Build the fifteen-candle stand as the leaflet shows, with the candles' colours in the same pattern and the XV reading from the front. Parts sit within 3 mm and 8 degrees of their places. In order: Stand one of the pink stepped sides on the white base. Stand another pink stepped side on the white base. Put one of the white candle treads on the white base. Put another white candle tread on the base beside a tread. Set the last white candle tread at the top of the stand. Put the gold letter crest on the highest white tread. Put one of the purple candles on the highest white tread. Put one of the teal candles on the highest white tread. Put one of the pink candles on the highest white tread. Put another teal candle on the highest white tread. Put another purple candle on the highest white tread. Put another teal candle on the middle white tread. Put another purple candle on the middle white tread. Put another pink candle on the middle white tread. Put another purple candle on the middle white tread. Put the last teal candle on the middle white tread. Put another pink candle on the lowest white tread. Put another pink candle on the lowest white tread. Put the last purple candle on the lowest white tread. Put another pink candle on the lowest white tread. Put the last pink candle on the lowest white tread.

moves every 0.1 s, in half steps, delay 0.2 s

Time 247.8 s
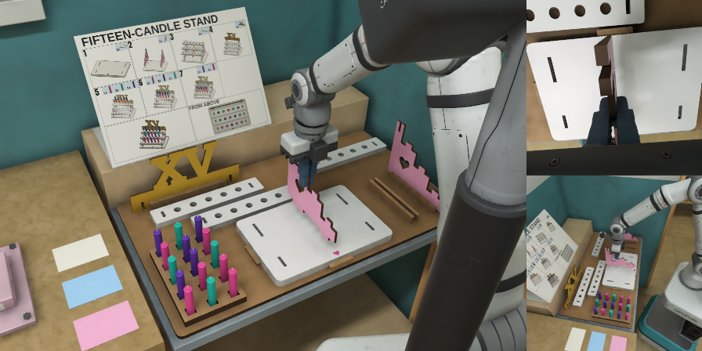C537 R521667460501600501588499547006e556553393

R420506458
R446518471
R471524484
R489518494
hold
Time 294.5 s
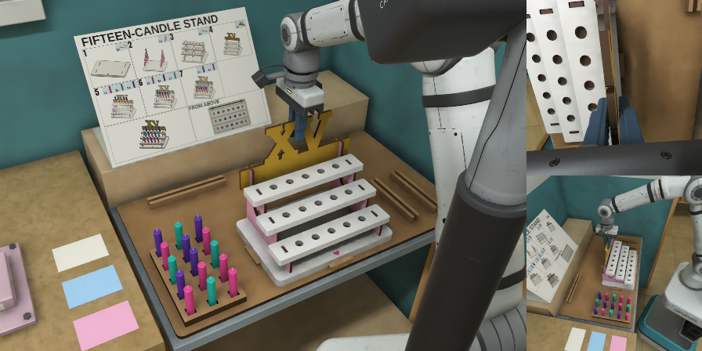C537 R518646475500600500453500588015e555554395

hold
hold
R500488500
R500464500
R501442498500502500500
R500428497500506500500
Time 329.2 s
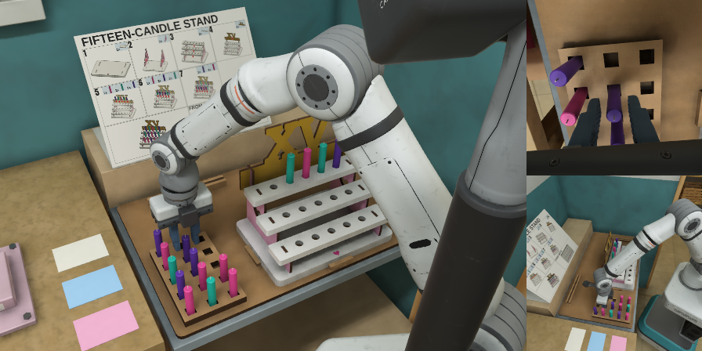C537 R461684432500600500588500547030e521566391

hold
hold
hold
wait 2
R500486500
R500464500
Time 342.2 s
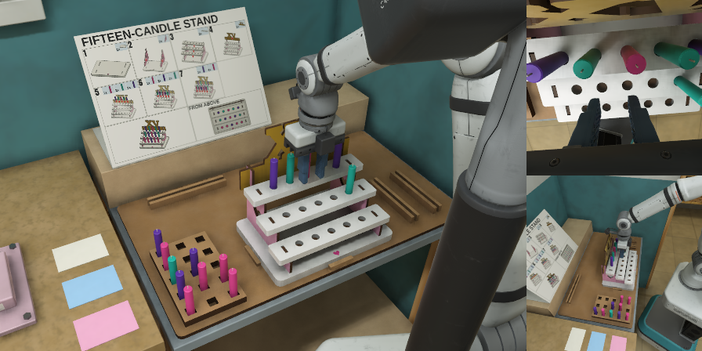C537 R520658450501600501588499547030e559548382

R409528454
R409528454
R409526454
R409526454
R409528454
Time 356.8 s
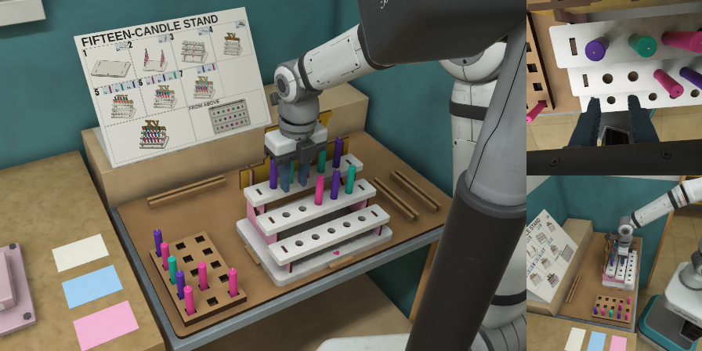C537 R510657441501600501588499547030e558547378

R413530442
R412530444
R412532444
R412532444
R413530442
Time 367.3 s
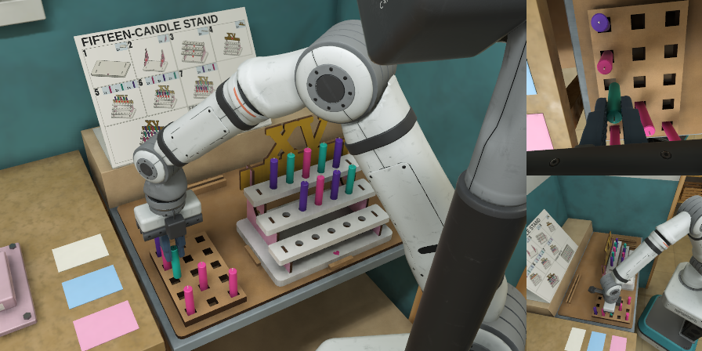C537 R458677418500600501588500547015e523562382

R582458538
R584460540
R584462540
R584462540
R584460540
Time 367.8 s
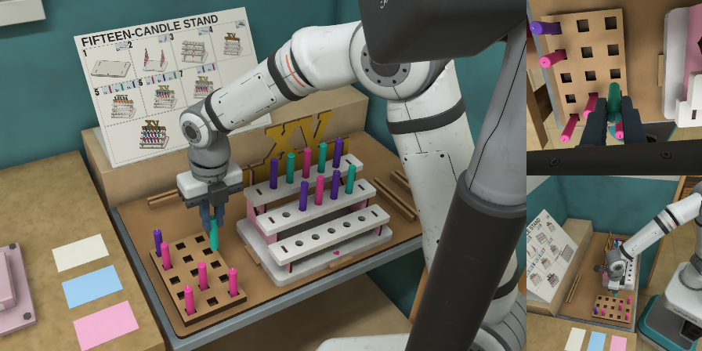C537 R478666428500600500588500547015e538554381

R584460540
R585464541
R584468540
R572482535
R558498530
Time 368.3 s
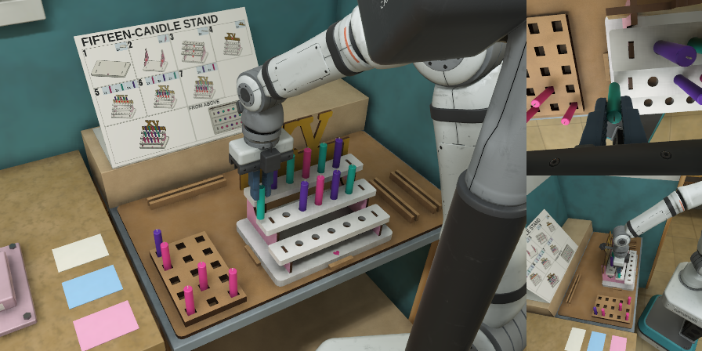C537 R501655439500600500588500547015e553548379

R539516519
R518526510
R506520502
hold
hold
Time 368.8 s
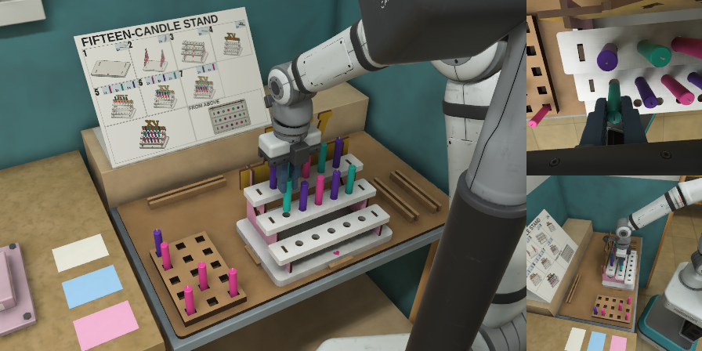C537 R512658445500600500588500547015e557548380

hold
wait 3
R497498500
hold
hold
hold
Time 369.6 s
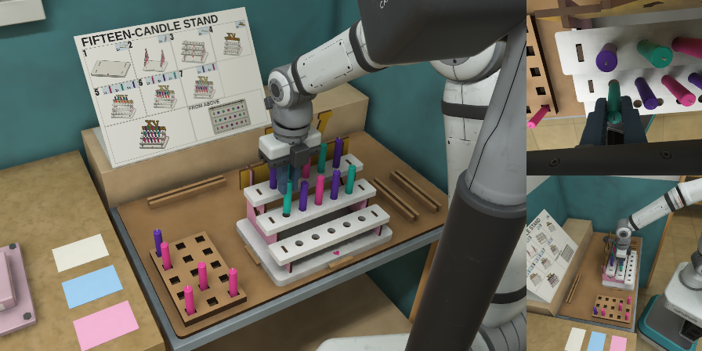C537 R512658445500600500588500547015e557548380

R500506500
R500512500
R499512502
R500508500
R500508500
R500510500
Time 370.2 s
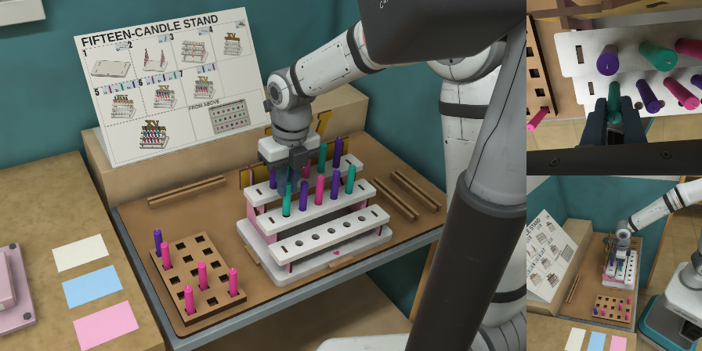C537 R512659445500600500588500547015e557548381

R500512500
R500512500
R500508500
hold
hold
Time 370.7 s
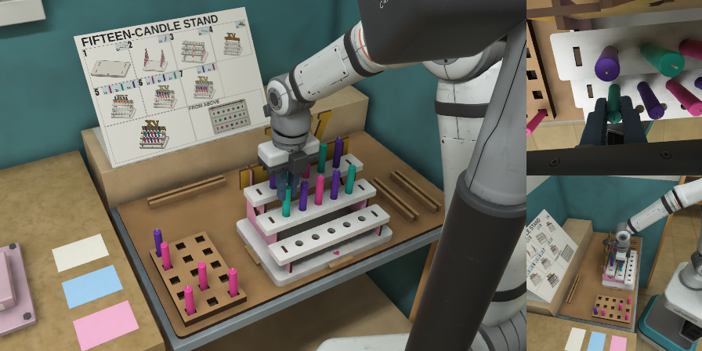C537 R512662445500600500588500547015e556549382

R500500500500500500515
hold
hold
hold
hold
hold
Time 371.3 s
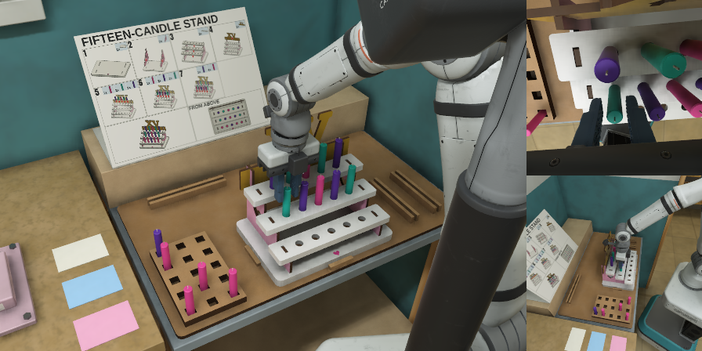C537 R512663445500600500588500547029e555549382

R500488500
R500468497
R495456493
R489458486
R477474468
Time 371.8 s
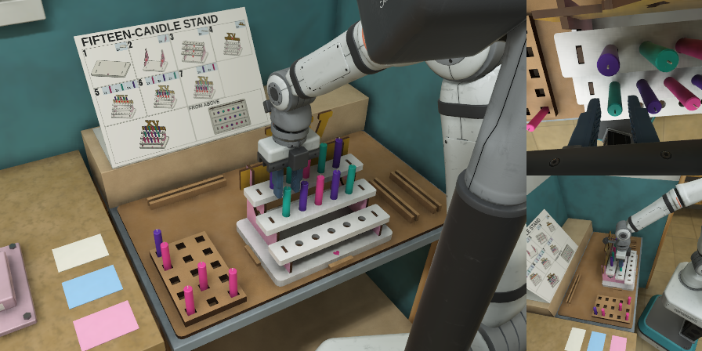C537 R512658445500600500588500547030e557548381

R462496448
R450514431
R443528425
R442536422
R442540422
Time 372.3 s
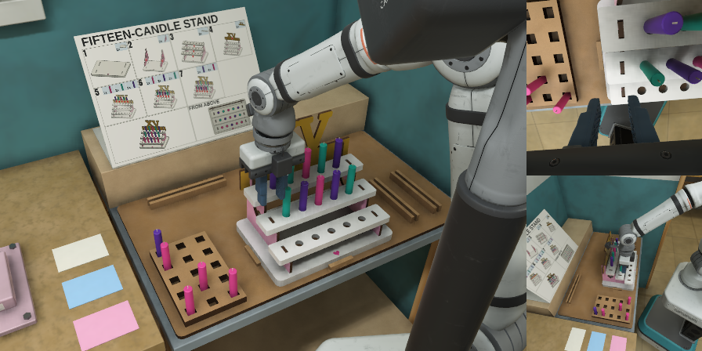C537 R501657430501600501588499547030e556547374

R445548425
R449560433
R461572450
R477578471
R490570487
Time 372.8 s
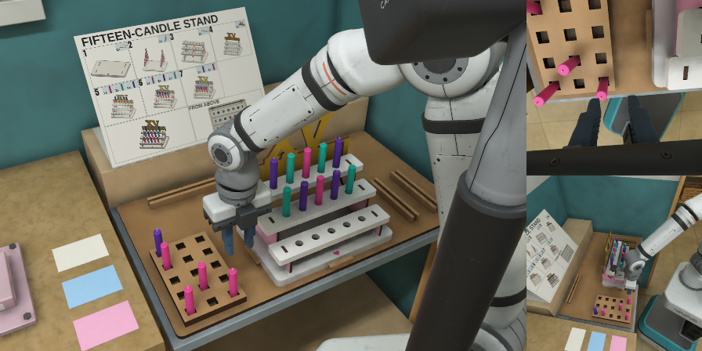C537 R488669412501600501588499547030e548548373

R495554496
R498534499
hold
hold
hold
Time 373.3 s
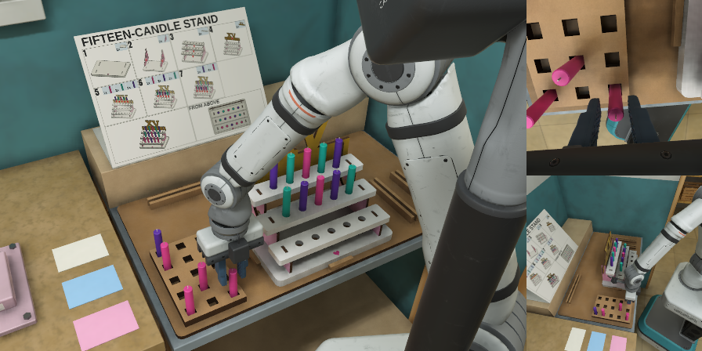C537 R486684409501600500588499547030e537553378

R502500501500500500471
hold
hold
hold
hold
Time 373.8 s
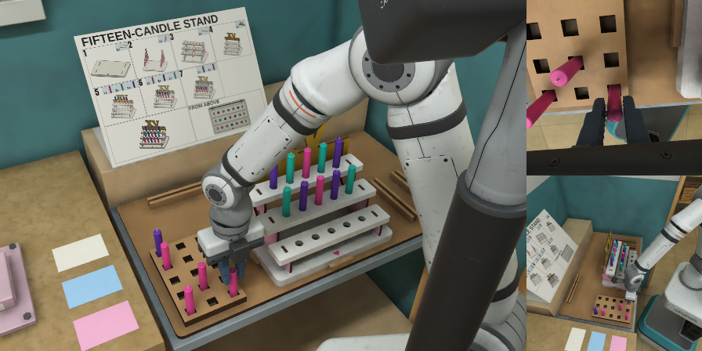C537 R486684409500600500588499547016e537553378

hold
R500488500
R501468498
R507448503
R520436511
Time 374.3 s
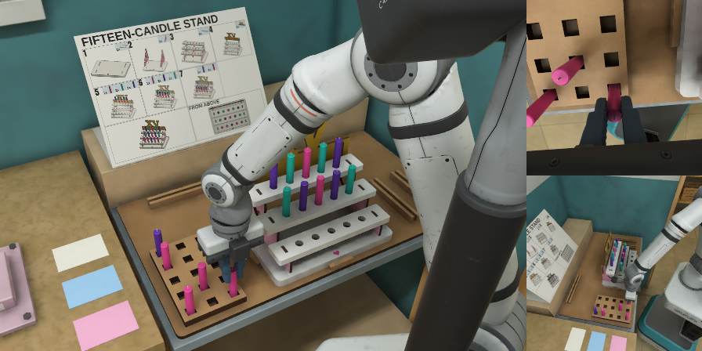C537 R486682409500600500588499547015e538553377

R538438523
R561448536
R579464546
R585478551
R586484552
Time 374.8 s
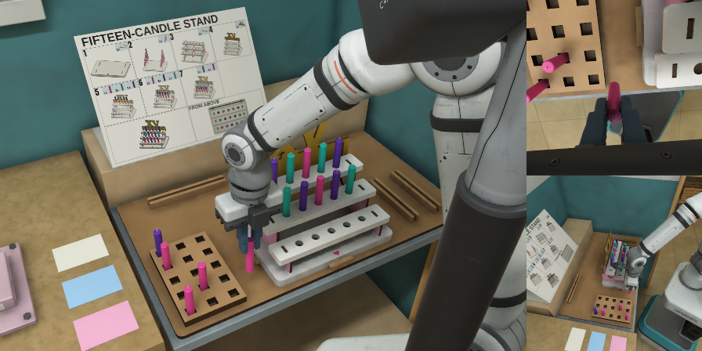C537 R496667416500600500588500547015e551548372

R588486554
R589488555
R589488555
R588488554
R588488554
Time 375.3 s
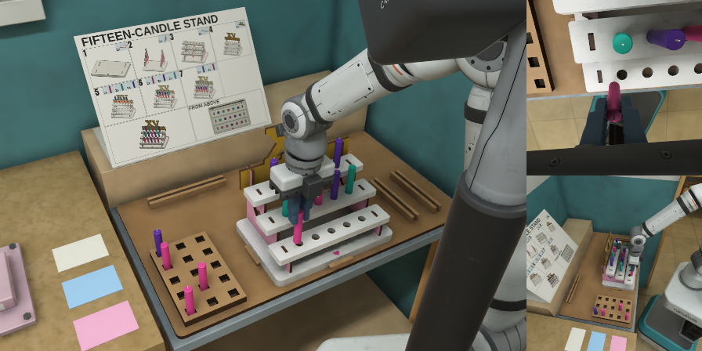C537 R520663430500600500588500547015e562545371

R588488556
R588490556
R584498553
R576510546
R558522537
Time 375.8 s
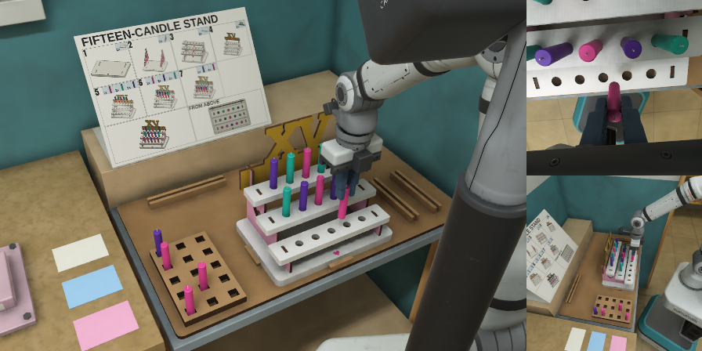C537 R543660445499600500588500547015e568545373

R534532522
R514530509
hold
hold
R500500500
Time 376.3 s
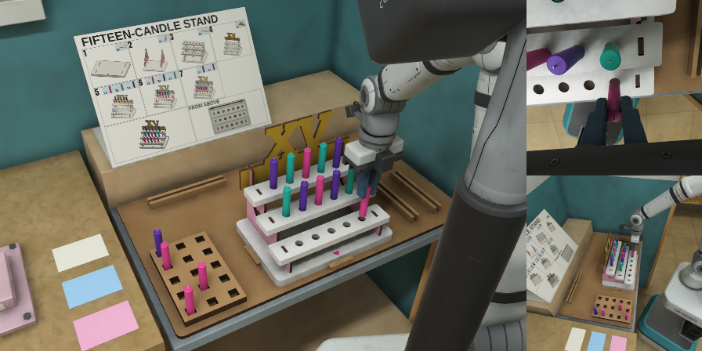C537 R554666451500600500588500547015e569547381

hold
hold
R500506503
R500512503
R500512503
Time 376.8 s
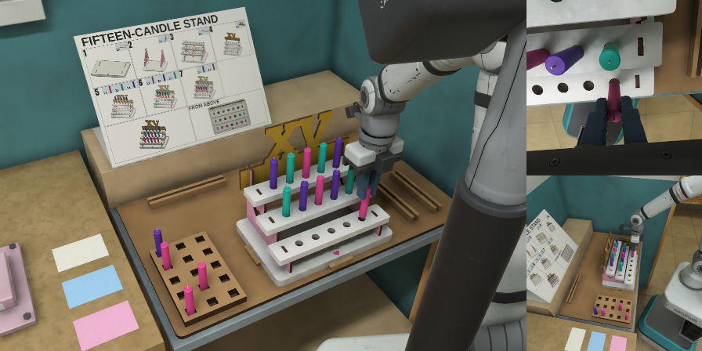C537 R554666451500600500588500547015e569547381

R500508500
R501508498
R500510500
R500512500
R500512500
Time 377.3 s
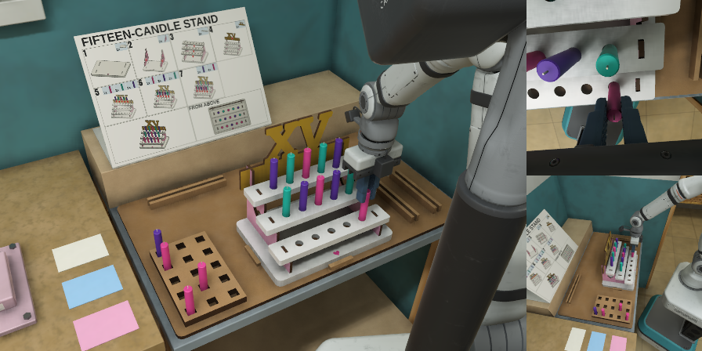C537 R554669452500600500588500547015e569547383

R500508500
hold
hold
R500502500500500500515
hold
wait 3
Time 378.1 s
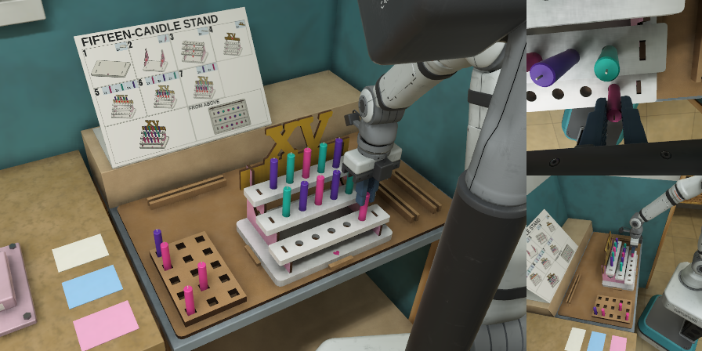C537 R554671452500600500588500547015e568548385

hold
hold
hold
R500488500
R498466499
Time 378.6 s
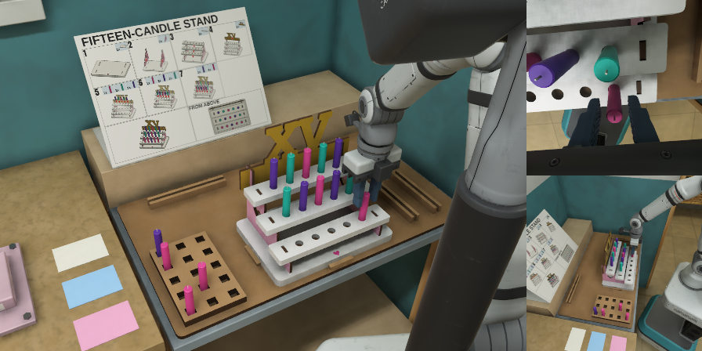C537 R554671452500600500588500547030e568548385

R494454495
R482454490
R461466484
R437482472
R419498463
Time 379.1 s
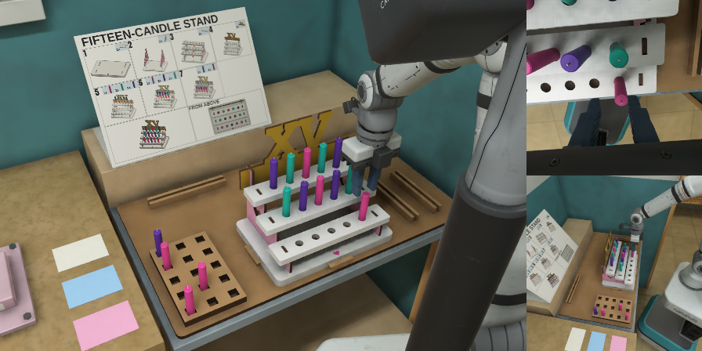C537 R551662451500600501588499547030e569546379

R410510458
R406516457
R406518457
R406518457
R406518457
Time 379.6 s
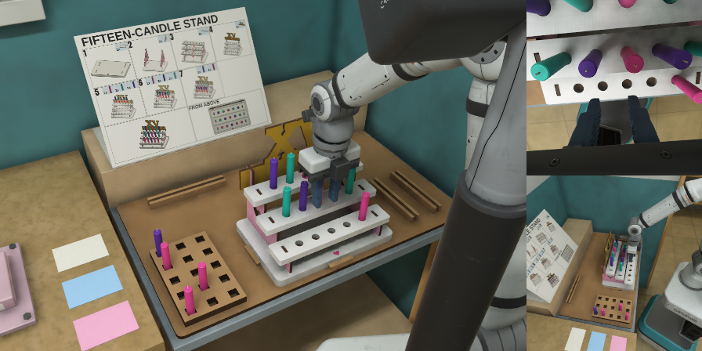C537 R528663440501600501588499547030e564546375

R406518457
R405518459
R403518457
R404518456
R406518457
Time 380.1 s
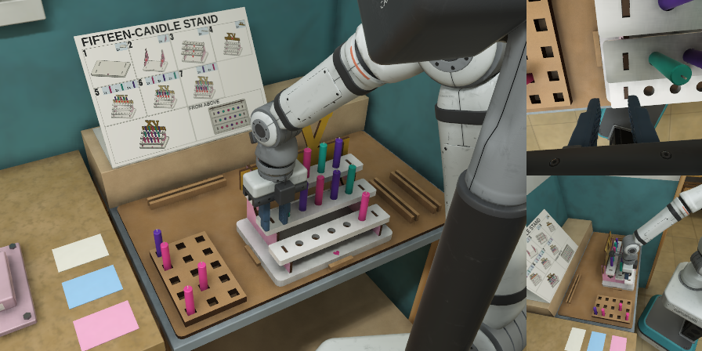C537 R503668428501600501588499547030e554548377

R405518459
R409520460
R417524463
R437530472
R463538485
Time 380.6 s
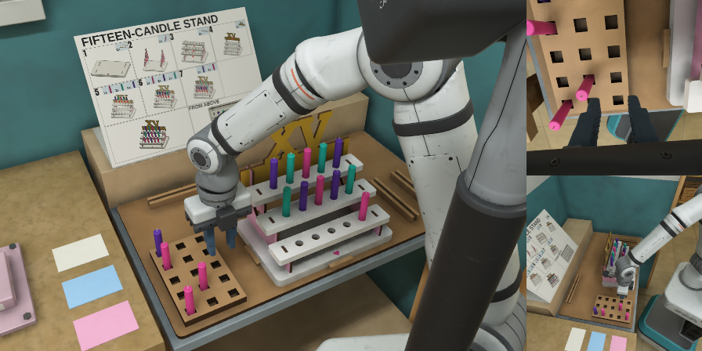C537 R476674415501600501588499547030e536554378

R484540495
R496540499
R500530500
R500514500
hold
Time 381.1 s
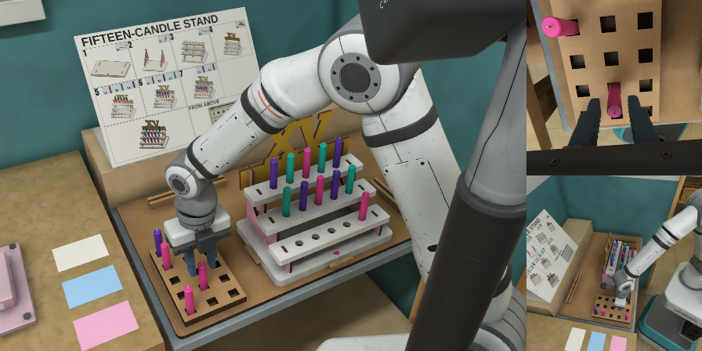C537 R471683413501600501588499547030e529558380

hold
R500500500500500500471
hold
hold
hold
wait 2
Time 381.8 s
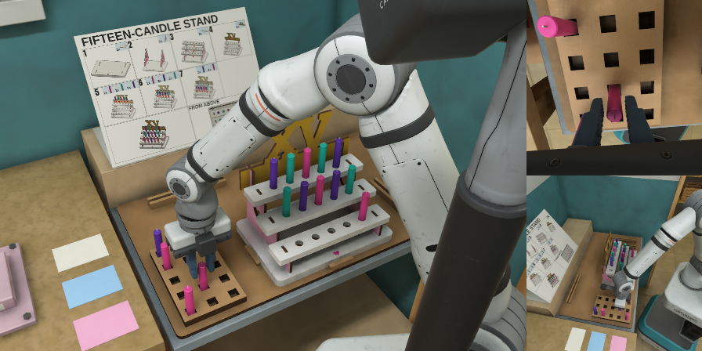C537 R471684413500600501588499547019e528558381

R500496500
R500476500
R503456500
R517442501
R535438505
